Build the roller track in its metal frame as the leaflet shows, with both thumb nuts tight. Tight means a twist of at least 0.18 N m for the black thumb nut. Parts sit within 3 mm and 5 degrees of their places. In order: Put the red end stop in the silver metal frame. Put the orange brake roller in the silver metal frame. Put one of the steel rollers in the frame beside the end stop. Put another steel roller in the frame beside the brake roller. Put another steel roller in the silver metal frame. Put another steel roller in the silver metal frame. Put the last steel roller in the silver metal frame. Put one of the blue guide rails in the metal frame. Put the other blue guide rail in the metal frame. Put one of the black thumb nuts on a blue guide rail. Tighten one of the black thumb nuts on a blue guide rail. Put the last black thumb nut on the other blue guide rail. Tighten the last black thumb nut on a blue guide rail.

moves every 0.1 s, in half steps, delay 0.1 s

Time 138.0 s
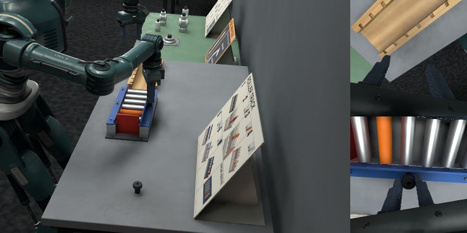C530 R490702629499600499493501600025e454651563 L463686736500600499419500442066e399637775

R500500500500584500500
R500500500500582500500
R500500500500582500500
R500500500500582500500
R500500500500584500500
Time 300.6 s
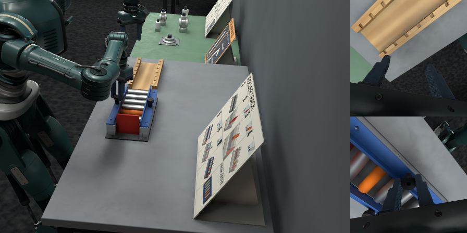C530 R459702632498600498428500569025e452653557 L463686736500600499419500442066e399637775

R500500500500582500500
R500500500500584500500
R500500500500584500500
R500500500500584500500
R500500500500584500500
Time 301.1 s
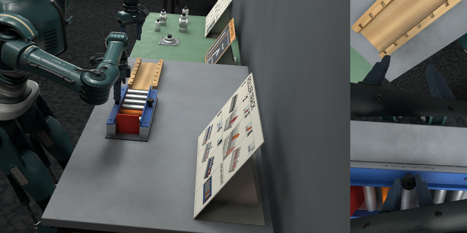C530 R459702632497600500495500600025e451656557 L463686736500600499419500442066e399637775

R500500500500582500500
R500500500499582499500
R500500500499584499500
R500500500499584501500
R500500500500582500500
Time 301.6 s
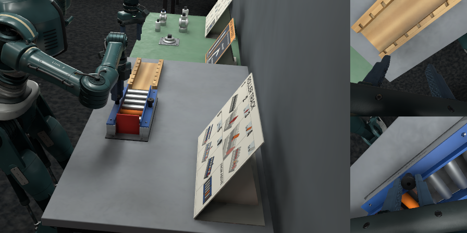C530 R459702632498600501564500577025e450660557 L463686736500600499419500442066e399637775

R500500500500582500500
R500500500500566500500
R500500500500534500500
hold
hold
